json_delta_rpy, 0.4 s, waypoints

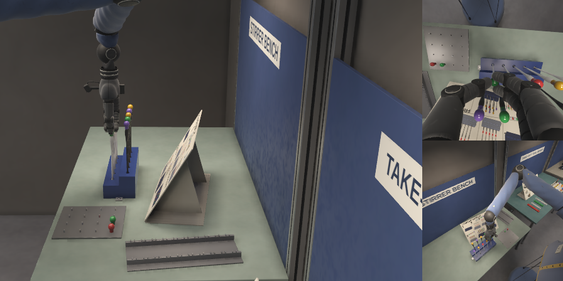R 631 -26 248, 0 0 -100, 29 96 0, 0, tips 0 -13 176, 15 8 177, -15 11 178. Base. Camera 268 -1819 866, 36 87 -34, 93 -37 3

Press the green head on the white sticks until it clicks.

{"arm": {"position": {"x": 0.0, "y": 1.0, "z": -4.2}, "rotation": {"roll": -0.2, "pitch": 0.2, "yaw": 0.0}, "grip": 0.05, "thumb": {"thumb_x": 0.0, "thumb_y": -4.1, "thumb_z": 0.5}, "index": {"index_x": 0.0, "index_y": 4.3, "index_z": 0.0}, "middle": {"middle_x": 0.0, "middle_y": 4.4, "middle_z": 0.1}}}
